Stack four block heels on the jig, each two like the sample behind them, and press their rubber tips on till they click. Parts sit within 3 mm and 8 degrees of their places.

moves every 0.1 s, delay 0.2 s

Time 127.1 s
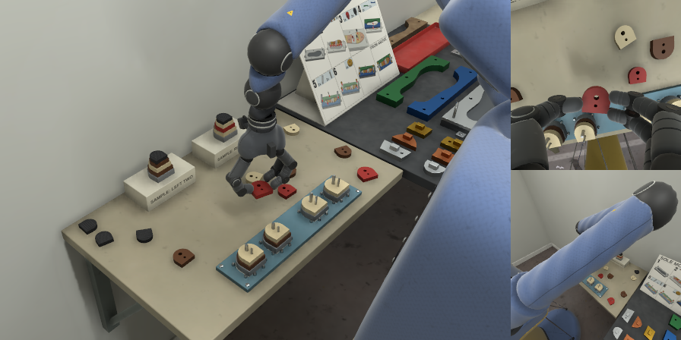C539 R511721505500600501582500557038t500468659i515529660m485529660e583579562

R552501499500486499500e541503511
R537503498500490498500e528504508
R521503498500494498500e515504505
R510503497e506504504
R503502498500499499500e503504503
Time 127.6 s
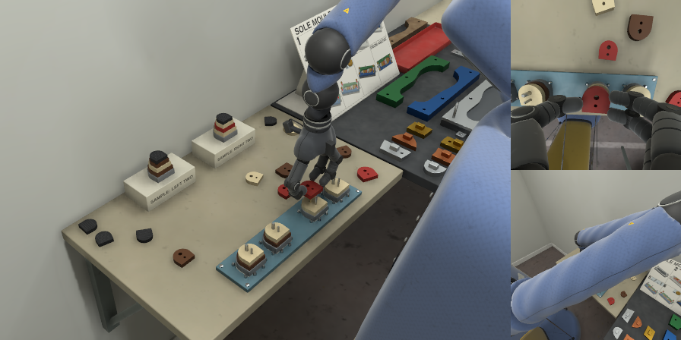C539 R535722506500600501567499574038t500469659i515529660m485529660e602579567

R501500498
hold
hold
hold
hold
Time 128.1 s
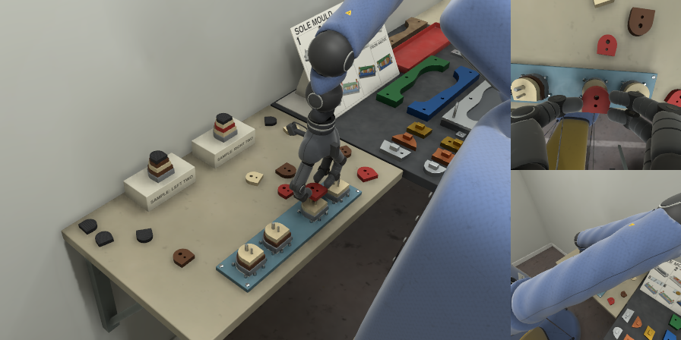C539 R536723506501600501566499575038t500469659i515529660m485529660e602579568

hold
R499499498
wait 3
R500499498500499500500
R500500498500498500500
R500501497500498500500
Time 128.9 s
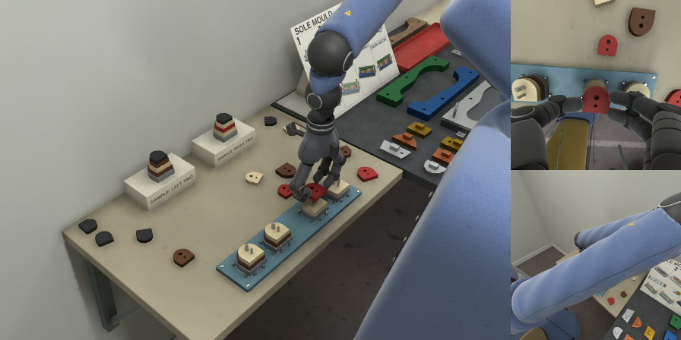C539 R536723505501600501566499575038t500469659i515529660m485529660e601579568

hold
R500501498
R500501498
R500502498
R500503499
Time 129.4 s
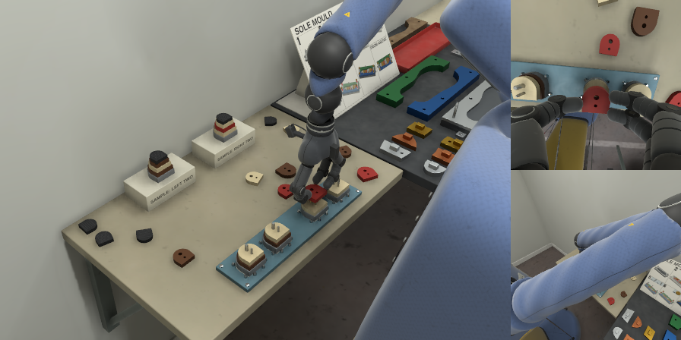C539 R536724505501600501565499576038t500469659i515529660m485529660e600580568

R500504499
R500504499
R500505498
R500505497
R500504498
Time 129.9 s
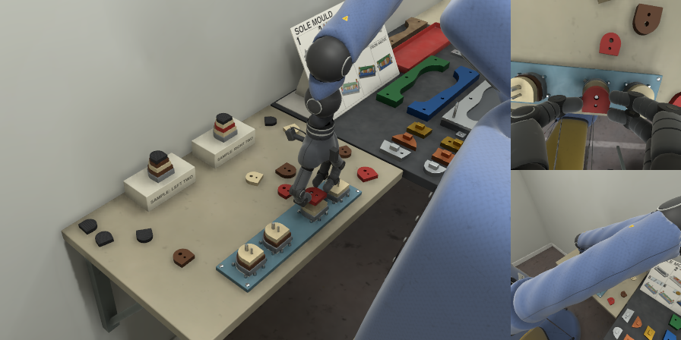C539 R536726505501600501565499576038t500469659i515529660m485529660e599582569

R500504499
R500504499
R500505498e502512506
R500504498e504517508
R500503499e505518508
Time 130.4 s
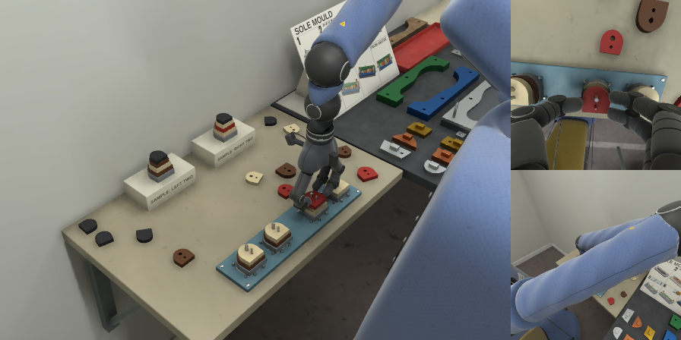C539 R536729505501600501565499576038t500469659i515529660m485529661e598586570

Re506513506
hold
hold
hold
Rt500504498i500496499m500497499
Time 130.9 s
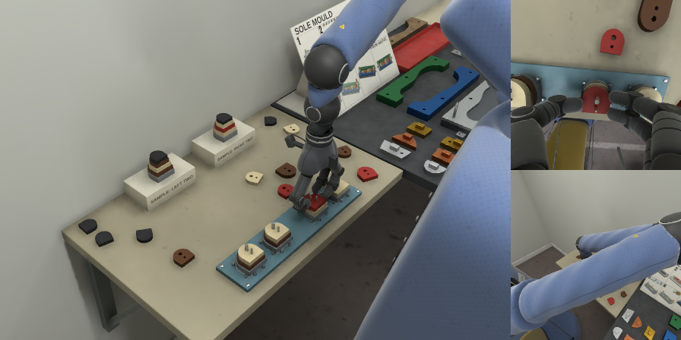C539 R536730505501600501565499576038t500469659i515529660m485529660e599590572

R500499499t500499500i500499500m500499500
R500497498t500498500i500502500m500502500
R501494498500501500500t500497500i500503500m500503500
R503487500500504500500t500496500i500505500m500505500
R507480504500510500500t500498500m500503500
R513481512500520500500
R519486520500530500500e544499505
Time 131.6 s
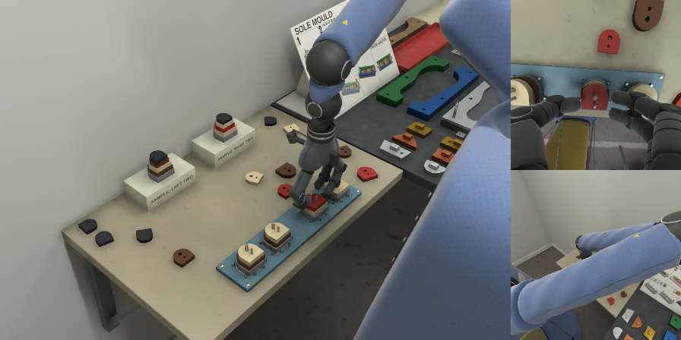C539 R537726506501600501570499571046t500465659i515533660m485533661e603587571

R526493526500540500500e551504506
R530497529500546500500e558509506
R534501531500548499500e561514505
R534503532501548499500e559517503
R533507533501549499500e559521502
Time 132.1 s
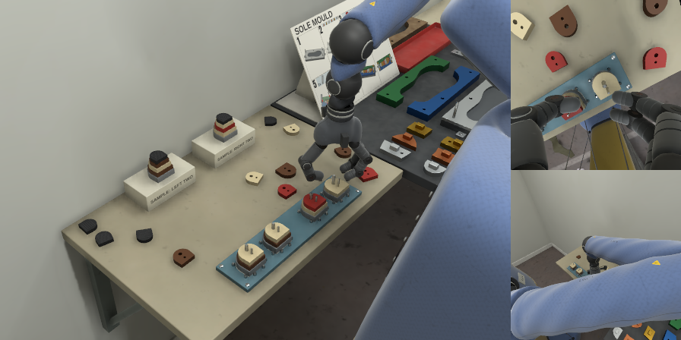C539 R551723520500600499600500506046t500465659i515534660m485534661e631590574

R532512532501548499500e556525501
R533515532501548499500e554526498
R532515530501546499500e552526496
R526514524501539500500e545529496
R519514517501530500500e535534498
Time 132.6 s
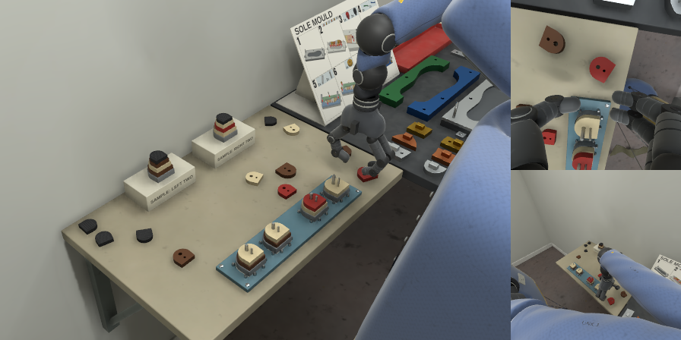C539 R568729538500600499568499426046t500465659i515534660m485534661e661602574

R511512508501518499500e519525500
R506510503501508499500
R500506500
R499504499500501500500
hold
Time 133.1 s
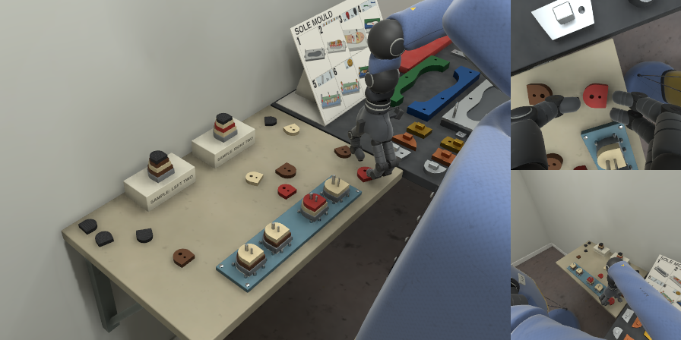C539 R574736543500600499542499409046t500465659i515534660m485534661e670612574

R500501498
R500500498
hold
hold
R500501499
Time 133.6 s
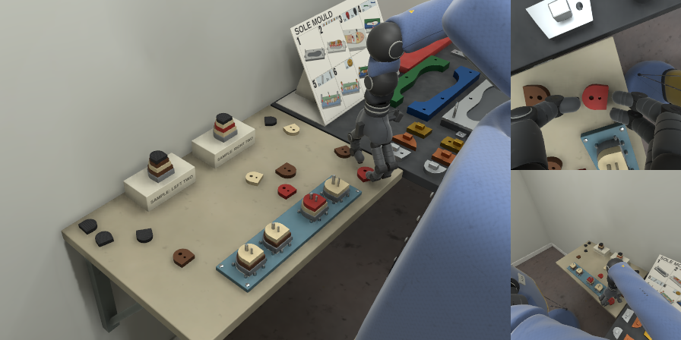C539 R574737543500600499541499409046t500465659i515534660m485534661e669612574

R501505499
R501507499
R500506499
R500503498
R500501498501499500500
hold
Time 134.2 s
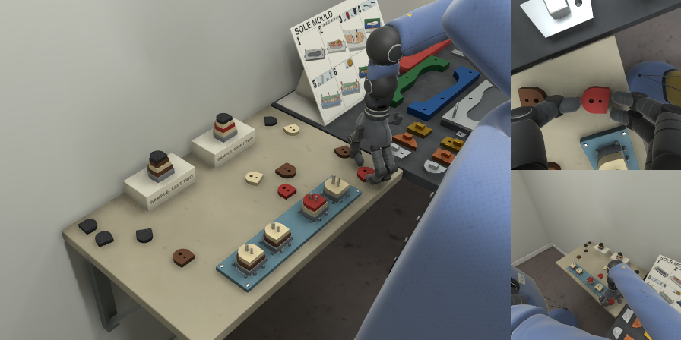C539 R574740543500600499541499409046t500465659i515534660m485534661e669614575

R500499499500500500500
hold
hold
Rt500503500i500495500m500495500
Rt500504500
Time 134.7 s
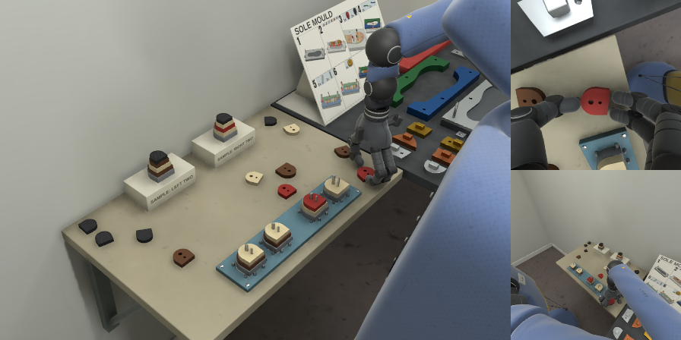C539 R574740543500600499542499409046t500465659i515534660m485534661e669614575

Rt500503500i500495500m500494500
Rt500506500i500495500m500494500
Rt500501500i500495500m500499500
Rt500502499i500499499m500498499
Rt500503498i500498498m500497498
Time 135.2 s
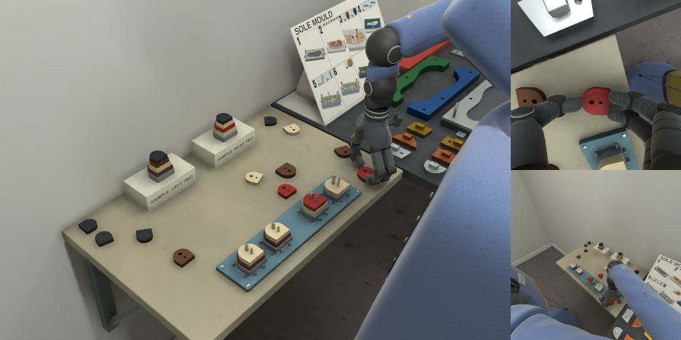C539 R574740543500600499542499409038t500468660i515528661m485528661e669614575

hold
R500498499t500505498i500496499m500496499
R500494498
R499488497
R495478493500497500500t500506497i500495498m500495498e499489498
R489469488500494500500e490481498
R478466479500490500500t500508497i500494498m500494498
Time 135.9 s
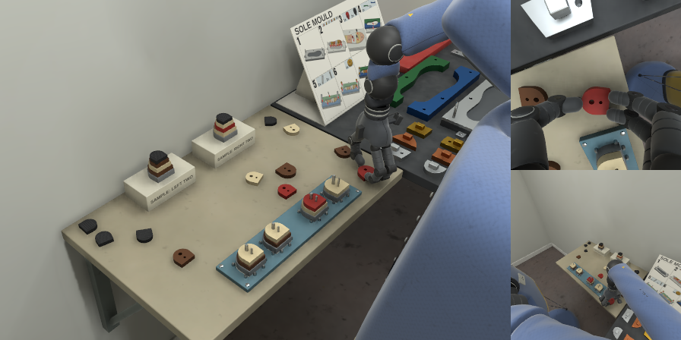C539 R574737543500600499542499409037t500468659i515528660m485528661e669612574

R469469471500485499500
R463475466500482499500i500493497m500493497e446472505
R461482464500481500500e444475504
R467490470500485500500e453485503
R476497478499488500500e467494502
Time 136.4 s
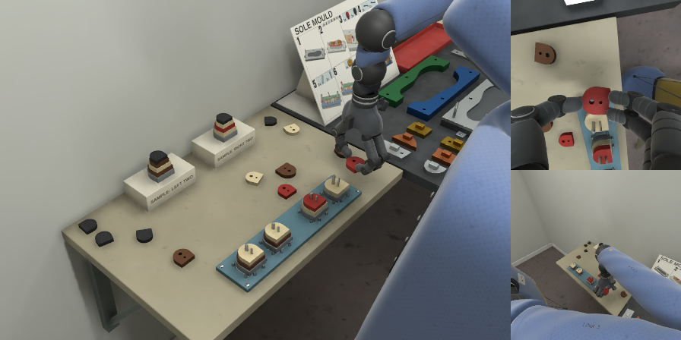C539 R560722530501600500563499423037t500468659i515528660m485528661e645596576

R487501488499493501500e485501501
R494502495499497501500t500509496
R499502498
R500502498
hold
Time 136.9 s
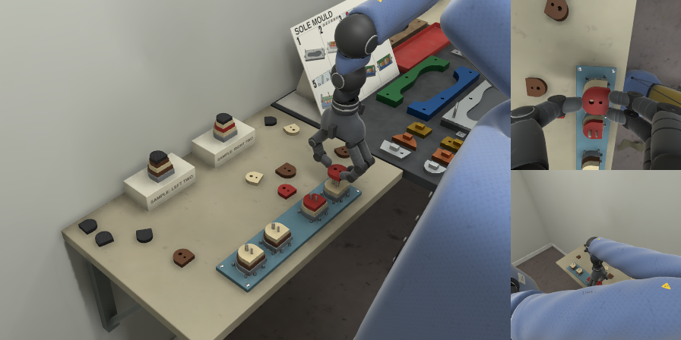C539 R551722522501600499574499433037t500468659i515528660m485528660e633594576

R499499499
hold
R500499499
hold
hold
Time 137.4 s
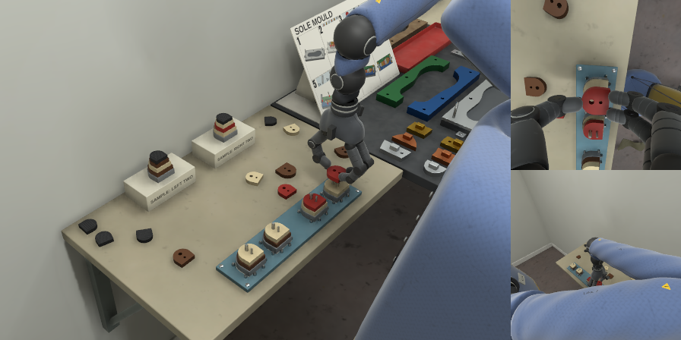C539 R551723522501600499574499433037t500468659i515528660m485528660e633595576

hold
R500499498
R500500498
R500501498
R501502499
R501502499
R500502499
R499503499
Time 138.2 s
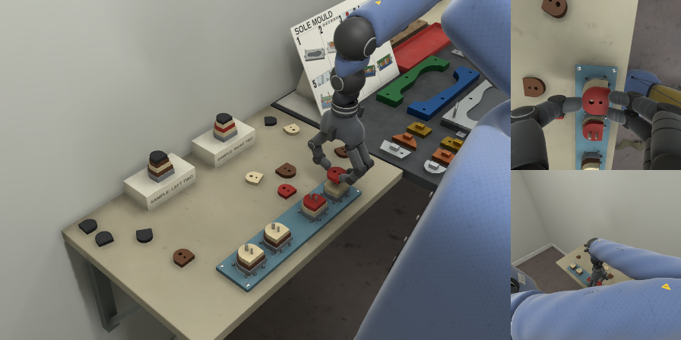C539 R551724522501600499574499433037t500468659i515528660m485528660e633596577

R499504499
R499504499
R499504499
R500504498
R500504498
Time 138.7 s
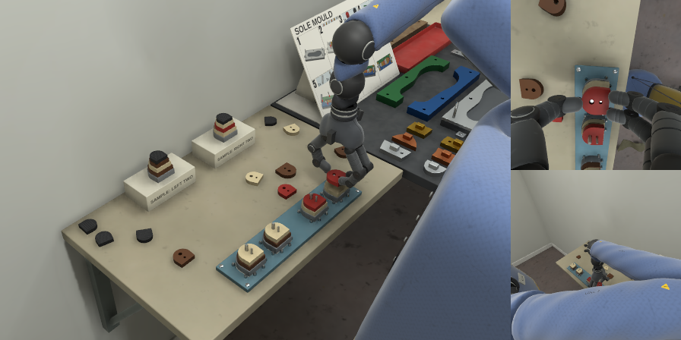C539 R551726522501600499574499433037t500468659i515528660m485528660e632598577

R500504498
R500504498
R500504498
R500504498
R500503499
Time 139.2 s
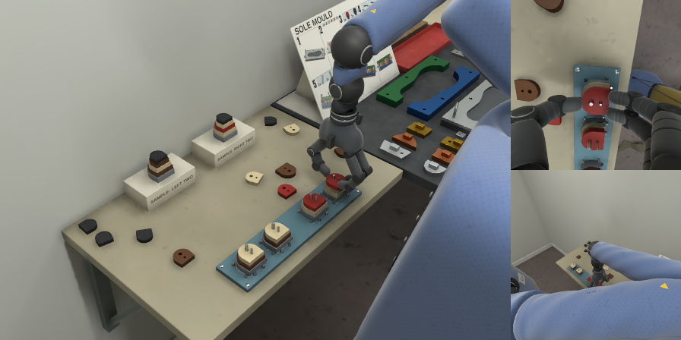C539 R551729522501600499574499433037t500468659i515528660m485528660e631600578

R500502499
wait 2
Rt500505498i500497499m500496499
R500499498t500501500i500499500m500499500
R500497498t500498500i500502500m500502500e502497499
R500495498t500497500i500503500m500503500
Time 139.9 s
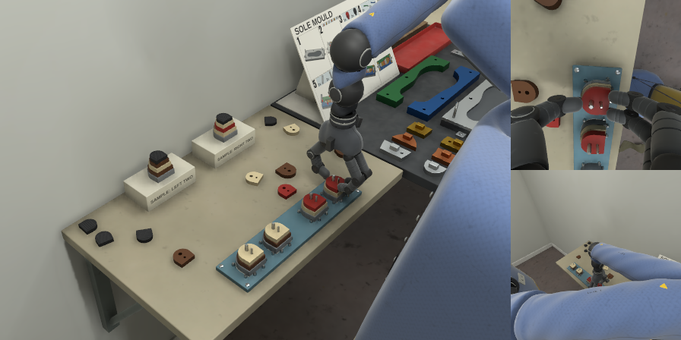C539 R550731522501600499574499433037t500468659i515528660m485528660e630601578

R499488499501501500500t500496500i500504500m500504500
R496481499501503500500t500498500i500503500m500503500
R486481502500510500500
R475487506500518500500t500501500
R461494512500527500500e475496499
